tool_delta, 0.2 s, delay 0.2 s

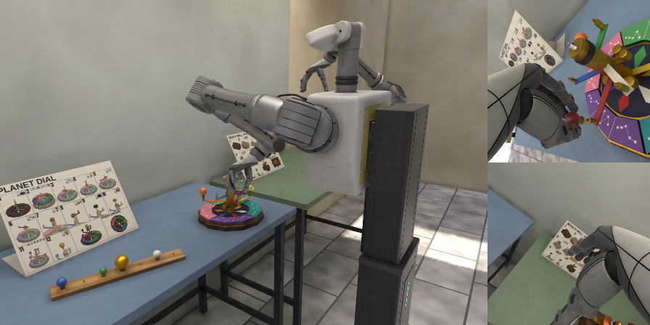R 335 90 1671, 0 100 0, -80 0 60, 104, tips 9 -10 133, 25 112 135, 7 113 135, -11 113 131. L -24 460 1284, -7 93 -37, 99 2 -14, 17, tips 16 -34 134, 25 -67 135, 7 -67 135, -12 -47 60. Base. Camera 611, 0 26 97, 100 1 0

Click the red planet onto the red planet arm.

R500500500t500500500 L502499503500501500485t499492498i499504499m500503499r500501500 B500500500
